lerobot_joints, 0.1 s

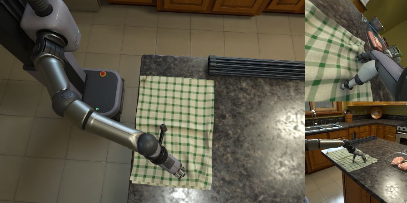R joints 126 56 34 49 -71 -47 22, 590 -538 926, 5 1 -100, 83 -56 4, 81, tips 12 -9 103, 18 87 105, 3 88 105, -10 88 102. Torso joints 660. Camera 519 -581 1767, -2 32 -95, 100 7 0
{"j1.pos": 125.6, "j2.pos": 55.7, "j3.pos": 33.6, "j4.pos": 49.1, "j5.pos": -70.7, "j6.pos": -46.7, "j7.pos": 22.0, "grip.pos": 100, "thumb_x.pos": 12.1, "thumb_y.pos": -8.8, "thumb_z.pos": 103.0, "index_x.pos": 18.0, "index_y.pos": 86.8, "index_z.pos": 105.0, "middle_x.pos": 3.2, "middle_y.pos": 87.8, "middle_z.pos": 105.0, "ring_x.pos": -10.4, "ring_y.pos": 87.9, "ring_z.pos": 102.1, "t1.pos": 659.7}

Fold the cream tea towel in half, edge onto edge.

{"j1.pos": 121.6, "j2.pos": 54.1, "j3.pos": 36.2, "j4.pos": 43.9, "j5.pos": -67.3, "j6.pos": -46.7, "j7.pos": 17.2, "grip.pos": 100, "thumb_x.pos": 13.2, "thumb_y.pos": -5.3, "thumb_z.pos": 103.5, "index_x.pos": 18.0, "index_y.pos": 87.6, "index_z.pos": 105.1, "middle_x.pos": 3.3, "middle_y.pos": 87.3, "middle_z.pos": 105.1, "ring_x.pos": -10.4, "ring_y.pos": 87.6, "ring_z.pos": 102.2, "t1.pos": 659.5}
